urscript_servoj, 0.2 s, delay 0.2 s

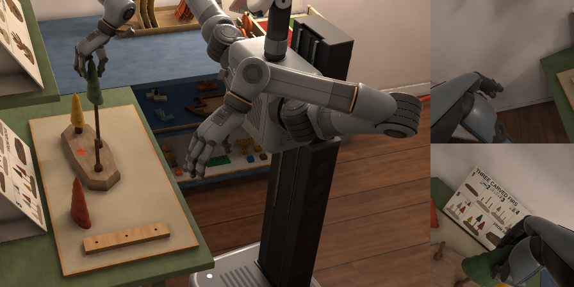R joints 94 113 -79 117 -84 62 -151, 494 -309 322, 1 2 -100, 100 -3 1, 21, tips 16 25 124, 25 62 125, 6 62 125, -14 43 56. L joints 66 130 -29 140 109 -75 59, 416 314 417, 0 0 -100, -96 -28 0, 96, tips 17 13 122, 29 -106 123, 6 -107 125, -18 -107 121. Torso joints 628. Camera 964 1304 1297, -40 -70 -59, -89 46 5
servoj([1.6342, 1.9770, -1.3835, 2.0338, -1.4677, 1.0823, -2.6327]) # right
rq_move(200) # right
set_thumb([0.016, 0.025, 0.124]) # right
set_index([0.025, 0.062, 0.125]) # right
set_middle([0.006, 0.062, 0.125]) # right
set_ring([-0.014, 0.043, 0.056]) # right
servoj([1.1606, 2.2657, -0.5096, 2.4401, 1.9019, -1.3162, 1.0288]) # left
rq_move(0) # left
set_thumb([0.017, 0.013, 0.122]) # left
set_index([0.029, -0.106, 0.123]) # left
set_middle([0.006, -0.107, 0.125]) # left
set_ring([-0.018, -0.107, 0.121]) # left
set_torso([0.628])

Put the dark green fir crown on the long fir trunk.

servoj([1.6163, 1.9850, -1.3927, 2.0509, -1.4792, 1.0574, -2.6259]) # right
rq_move(239) # right
set_thumb([0.018, 0.039, 0.121]) # right
set_index([0.024, 0.053, 0.122]) # right
set_middle([0.006, 0.057, 0.122]) # right
set_ring([-0.013, 0.043, 0.056]) # right
servoj([1.1615, 2.2672, -0.5101, 2.4409, 1.9024, -1.3153, 1.0285]) # left
